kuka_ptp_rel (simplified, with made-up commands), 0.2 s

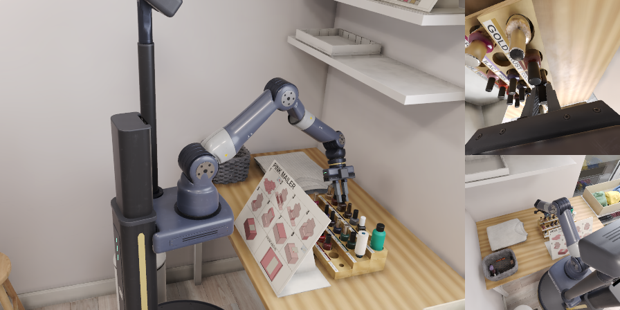R joints 0 60 65 -36 65 116, 605 -121 134, -7 -53 -85, 99 -14 0, 17. Torso joints 534. Base. Camera -482 -1271 1034, 42 80 -44, 89 -45 4

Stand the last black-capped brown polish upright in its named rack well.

PTP_REL {A1 -0.05, A2 0.62, A3 -0.11, A4 -0.13, A5 -0.38, A6 0.36}
GRIP(11.2)
